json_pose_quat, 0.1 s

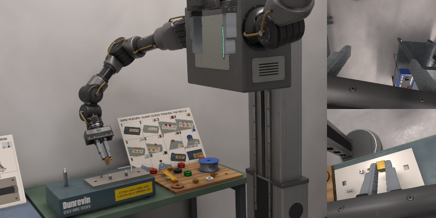R 384 -424 950, -7 65 -76, 100 5 -5, 15. L 411 481 1386, 0 0 -100, 0 100 0, 110. Base. Camera 849 1226 1417, -40 -90 -17, -91 41 -5
{"right": {"position": [0.384, -0.424, 0.950], "rotation": [0.267, -0.654, -0.672, -0.221], "gripper": 0.015}, "left": {"position": [0.411, 0.481, 1.386], "rotation": [0.000, 0.000, -1.000, 0.000], "gripper": 0.110}, "base": [0.000, 0.000, 0.000]}

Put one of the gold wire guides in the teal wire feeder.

{"right": {"position": [0.415, -0.424, 0.934], "rotation": [0.294, -0.622, -0.676, -0.262], "gripper": 0.000}, "left": {"position": [0.411, 0.482, 1.386]}}
